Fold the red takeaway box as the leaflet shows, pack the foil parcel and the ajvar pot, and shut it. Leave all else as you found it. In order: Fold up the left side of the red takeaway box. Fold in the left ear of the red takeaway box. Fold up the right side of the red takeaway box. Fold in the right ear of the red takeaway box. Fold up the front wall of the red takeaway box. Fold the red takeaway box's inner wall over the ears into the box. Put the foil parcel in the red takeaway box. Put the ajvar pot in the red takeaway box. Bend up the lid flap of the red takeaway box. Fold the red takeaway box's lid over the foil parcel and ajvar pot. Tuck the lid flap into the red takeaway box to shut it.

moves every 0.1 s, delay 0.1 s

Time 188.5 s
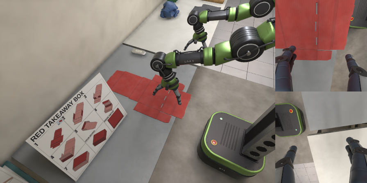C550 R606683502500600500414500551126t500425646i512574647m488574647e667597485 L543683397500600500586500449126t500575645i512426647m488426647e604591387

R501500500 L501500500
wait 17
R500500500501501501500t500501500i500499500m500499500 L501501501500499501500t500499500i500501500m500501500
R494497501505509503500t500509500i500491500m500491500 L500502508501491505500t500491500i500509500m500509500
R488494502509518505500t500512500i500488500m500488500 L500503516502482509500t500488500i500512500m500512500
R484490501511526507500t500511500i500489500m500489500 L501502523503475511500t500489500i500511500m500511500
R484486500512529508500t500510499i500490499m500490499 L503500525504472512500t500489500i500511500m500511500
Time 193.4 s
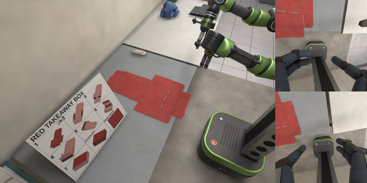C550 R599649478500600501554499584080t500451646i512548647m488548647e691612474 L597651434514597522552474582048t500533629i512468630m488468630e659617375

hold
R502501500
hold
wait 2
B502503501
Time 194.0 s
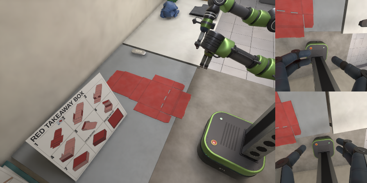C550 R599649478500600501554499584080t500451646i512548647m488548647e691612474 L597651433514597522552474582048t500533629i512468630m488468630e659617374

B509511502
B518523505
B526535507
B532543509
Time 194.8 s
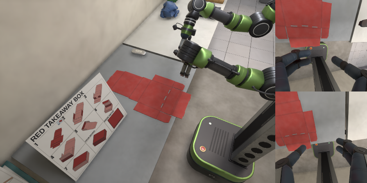C550 R566649460501600501551499586080t500451646i512548647m488548647e661612461 L566651416513597523549474583048t500533629i512468630m488468630e633617361

L504500501 B520525506
B511513503
hold
B500500500
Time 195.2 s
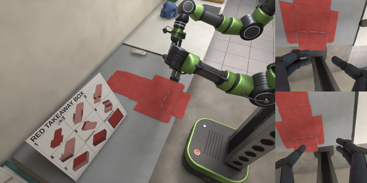C550 R554649454501600501550498587080t500451646i512548647m488548647e647612455 L555651409513596523547474584048t500533629i512468630m488468630e621617354

B500501501
B501503501
B503504500
B504504500
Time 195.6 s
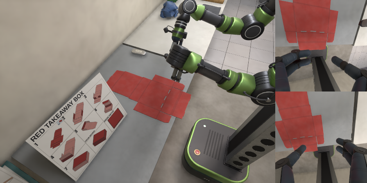C550 R555649454500600501550499587080t500451646i512548647m488548647e647612455 L556651409512597523547474584048t500533629i512468630m488468630e620617354

B504504501
B504505501
B504506501
B504506502
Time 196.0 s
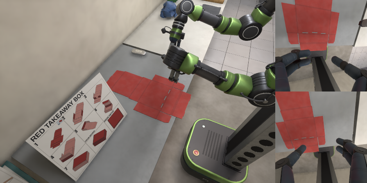C550 R552649453500600501549499587080t500451646i512548647m488548647e644612454 L553651408512597523547474584048t500533629i512468630m488468630e618617353

B505507502
B506507501
B506508501
B506508502
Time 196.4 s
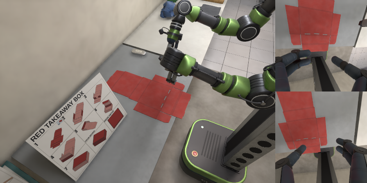C550 R549649450500600501549499587080t500451646i512548647m488548647e641612452 L549651406512597523547474584048t500533629i512468630m488468630e615617351

B506508502
B506508502
B507509502
B507509502
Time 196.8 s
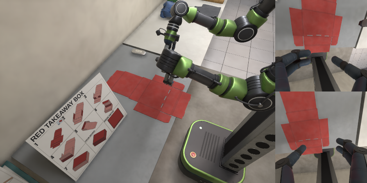C550 R544649448500600501549499587080t500451646i512548647m488548647e637612450 L545651403512597523546474585048t500533629i512468630m488468630e611617349

B507509502
B506508502
B506508502
B506508501
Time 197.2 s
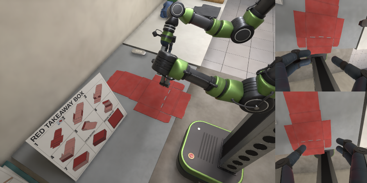C550 R540649445500600501548499588080t500451646i512548647m488548647e632612448 L541651400512597523546474585048t500533629i512468630m488468630e607617346

B507509501
B506508502
B506508502
B505507502
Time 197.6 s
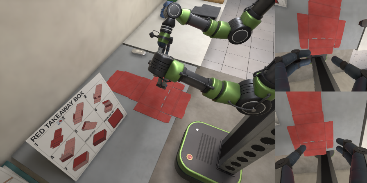C550 R535649442500600501548499588080t500451646i512548647m488548647e628612445 L537651398512597523545474585048t500533629i512468630m488468630e604617344

B505507501
B505506501
B505505501
B504504501
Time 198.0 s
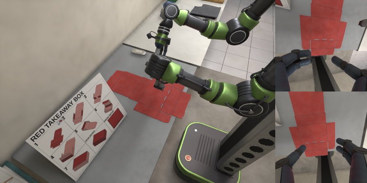C550 R532649440500600501547499588080t500451646i512548647m488548647e624612444 L534651396512597523545474585048t500533629i512468630m488468630e600617342

B503504501
B502504501
B502503501
hold
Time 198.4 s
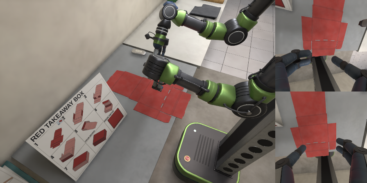C550 R530649439500600501547499588080t500451646i512548647m488548647e622612443 L532651395512597523545474586048t500533629i512468630m488468630e599617341

B501501500
hold
R501500500
hold
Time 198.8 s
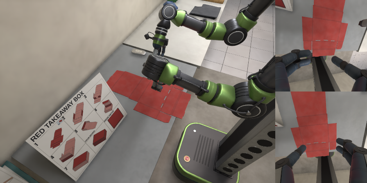C550 R530649439500600501547499588080t500451646i512548647m488548647e621612442 L531651394512597523545474586048t500533629i512468630m488468630e598617341

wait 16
R501502500 L501502500
R501507500e500506500 L501507500e500506500
R501514500e500513500 L501514500e500513500
R501522500e500521500 L501522500e500521500
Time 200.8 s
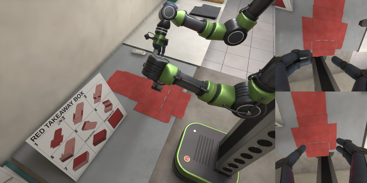C550 R529649439500600501547499588080t500451646i512548647m488548647e621612442 L531651394512597523545474586048t500533629i512468630m488468630e598617341

R501529500e501526500 L501529500e501525500
R501532499e501528500 L501532499e501527500
R501531499e501528500 L501532499e501528500
R501529499e500528500 L501529499e500528500
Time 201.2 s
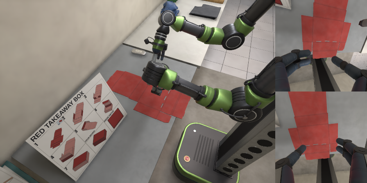C550 R530658439500600501547499588080t500451646i512548647m488548647e621619442 L532660394512597523545474586048t500533629i512468630m488468630e598625341

R501529500e500528500 L501528500e500528500
R501529500e500528500 L501528500e500528500
R501529500e500528500 L501528500e500528500
R501528500e500528500 L501528500e500528500
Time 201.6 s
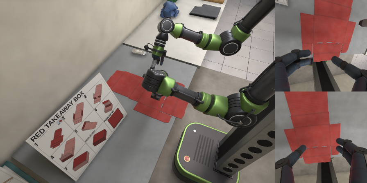C550 R529667439500600501547499588080t500451646i512548647m488548647e621628442 L532669394512597523545474586048t500533629i512468630m488468630e598634341

R501529500e500528500 L501529500e500528500
R501529500e500528500 L501529500e500528500
R501528500e500528500 L501528500e500528500
R501527500e500528500 L501528500e500528500
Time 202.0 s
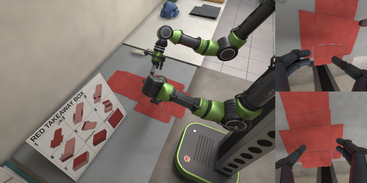C550 R529676439500600501547499588080t500451646i512548647m488548647e621637442 L532678394512597523545474586048t500533629i512468630m488468630e598643341

R501526500e500528500 L501527500e500528500
R501522499e499528500 L501523500e499528500
R501516499e499521500 L501516499e499522500
hold
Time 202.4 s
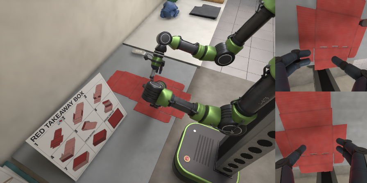C550 R530684439500600501547499588080t500451646i512548647m488548647e621646442 L532687394512597523545474586048t500533629i512468630m488468630e598652341

hold
hold
hold
R495517497 L494514492
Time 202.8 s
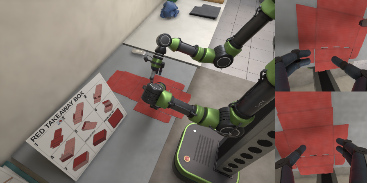C550 R530686439500600501547499588080t500451646i512548647m488548647e621649442 L532688394512597523545474586048t500533629i512468630m488468630e598655341

R490533494500499500500 L487528485
R486545491 L481538478500499500500
R486547491 L480541477
R490541493 L485538481
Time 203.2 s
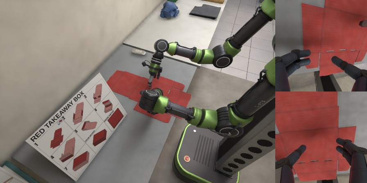C550 R526696437501600501546499589080t500451646i512548647m488548647e620649442 L527696390512597523544474586048t500533629i512468630m488468630e597655341

R495534496 L491533487
R498527498 L496522494
R500522499 L499513497
R501515500
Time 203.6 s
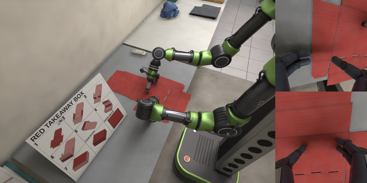C550 R524706435500600501546499589080t500451646i512548647m488548647e618648442 L524706386512597523544474586048t500533629i512468630m488468630e594654341

Rt500499500
Ri500499500m500499500
hold
R502515501
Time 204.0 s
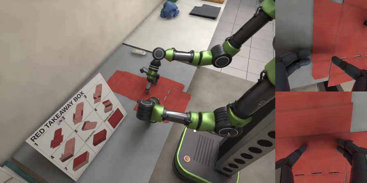C550 R524706435500600501546499589080t500452645i512549646m488549646e617648442 L524707385511597523544474586048t500533629i512468630m488468630e594654340

Rt500498500
Ri500498501m500498501
hold
Rt500498501 L497501501
Rm500498502
Ri500497501
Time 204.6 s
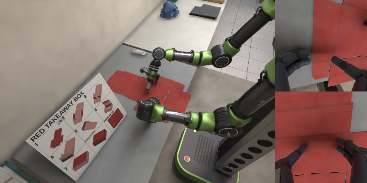C550 R524706435500600501546499589080t500452645i512549646m488549646e617648442 L524707385511597523544474586048t500533629i512468630m488468630e594654341

Rt500497501
Rm500497502 L499502501
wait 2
R501514500i500497502 L500505500
R501513500i500497501 L501509500
Rt500497501 L501510500
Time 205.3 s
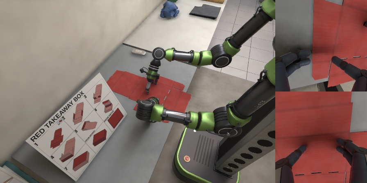C550 R524706435500600501546499589080t500451645i512548647m488548647e617648442 L524707386511597523544474586048t500533629i512468630m488468630e594654341

L500509501
L500506502
Rt500496500 L501504504
L502503506
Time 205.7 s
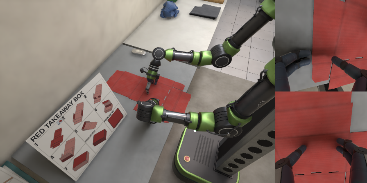C550 R524706435500600501546499589080t500452646i512548647m488548647e617648442 L524709386511597523544474586048t500533629i512468630m488468630e594654341

L503503507i500500501m500500501
L503503508
Rm500497500 L503503508
Rt500495500
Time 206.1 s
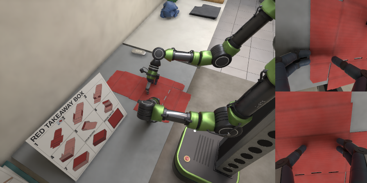C550 R524706435500600501546499589080t500452646i512548647m488548647e617648442 L525709387511597523544475586049t500533629i512467630m488467630e595654341

Ri500496500 L502503505
L502499505i500504500
L503493506i500505500m500505500
Rm500496501 L503488508i500506500m500506500
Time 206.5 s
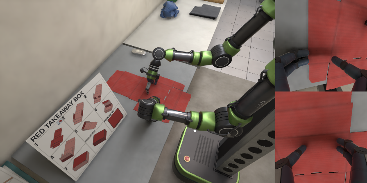C550 R524706435500600501546499589080t500452646i512549647m488548646e617648442 L525708388511597522544475586052t500533629i512464631m488464631e595654341

L504484509i500508499m500508499
L505483511i500510498m500510498
R502513500t500494500 L506482514i500512497m500512497
Ri500495500 L508483517i500513497m500513497
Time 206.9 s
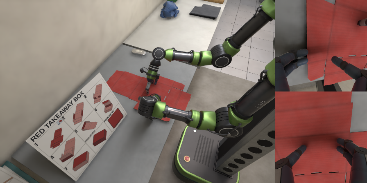C550 R524706436500600501546499589080t500452645i512549647m488549646e617648442 L526704389511597522544475586055t500533629i512461633m488461633e596655341

L508485517i500514496m500514496
Rm500495501 L502491505i500515496m500515496
Rm500494501 L495499492i500515496m500515496
Rt500494500 L489512481i500512498m500512498
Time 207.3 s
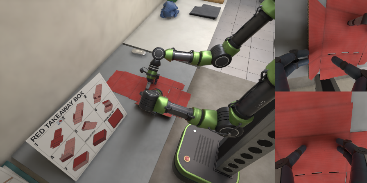C550 R524706436500600501546499589079t500451645i512546646m488549646e617648442 L528698392510597522544476587049t500533629i512467630m488467630e596655341

Ri500499501 L488522477i500503500m500503500
L490530482i500494502m500494502
Ri500500501 L494532490i500492503m500492503
Ri500501501 L499525500i500493502m500493502
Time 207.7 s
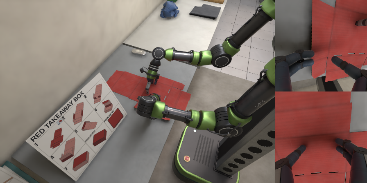C550 R524706436500600501546499589080t500450645i512545646m488548646e617648442 L525703387511597523544474586041t500533629i512475629m488475629e595654341

L503516507
Ri500502501 L506508512
L507503515
Ri500503501 L507498514
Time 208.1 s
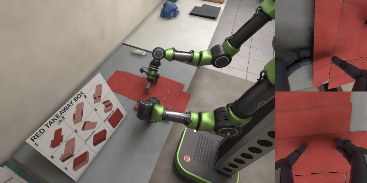C550 R524706436500600501546499589080t500450645i512546647m488548647e617648442 L525709387511597523544474586047t500533629i512469631m488469631e595654341

Rt500496501 L506493512
L505486512
Rt500496500i500503500 L506480513
R503513499500500499500t500496500i500504500m500494501 L508477517
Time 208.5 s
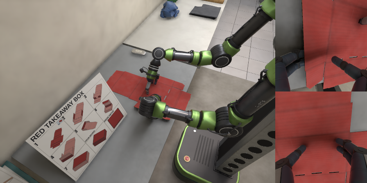C550 R524706436500600501546499589080t500451646i512546647m488549647e617648442 L527707391511597523544474586048t500533629i512468631m488468631e596655341

L511478522
Rm500493501 L513483527
Ri500504500 L515489530
Rm500493500 L515496531i500503499m500503499
